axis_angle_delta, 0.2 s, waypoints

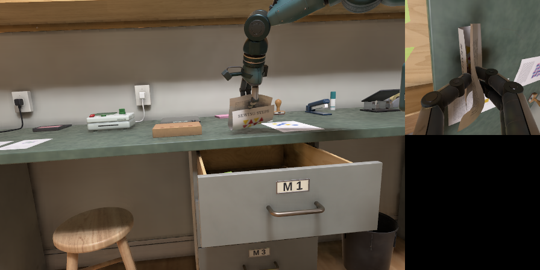R 536 325 282, 45 0 -89, 88 18 44, 0, tips 0 -7 122, 10 6 122, -10 6 122. Camera -228 532 336, 98 -8 -18, -9 -99 -5

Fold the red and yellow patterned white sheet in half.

position: 0.8 0.0 0.9; rotation: -0.25 0.66 0.71 8.4; thumb: 0.0 0.3 -0.1; index: 0.0 -0.4 -0.2; middle: 0.0 -0.4 -0.2
